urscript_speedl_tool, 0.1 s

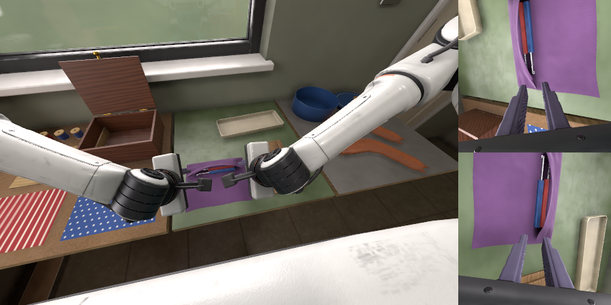R 47 433 268, -17 83 53, -9 -54 83, 26. L -133 432 237, -1 83 56, 20 55 -81, 25. Base. Head -10 52. Camera 496, 0 79 62, 100 0 0

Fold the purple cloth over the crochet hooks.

speedl(in_tool([0.002, -0.012, -0.034, 0.41, 0.03, 0.02]), a=5) # right
rq_move(203) # right
speedl(in_tool([0.006, 0.007, -0.036, -0.37, 0.00, -0.02]), a=5) # left
rq_move(199) # left
set_base([0.000, 0.000, 0.00])
set_head([0.00, 0.00])
